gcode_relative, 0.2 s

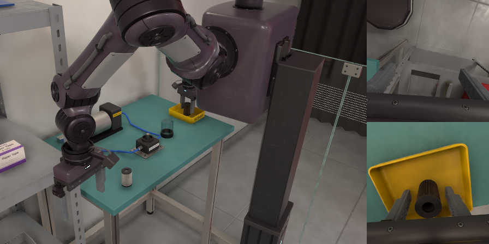R 489 -538 38, 0 0 -100, 96 -29 0, 59. L 240 439 258, 0 0 -100, 0 100 0, 110. Base. Camera -259 899 831, 41 -78 -47, -87 -50 6

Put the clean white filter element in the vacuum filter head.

T1 G91 G1 X0.1 Y0.0 Z21.4
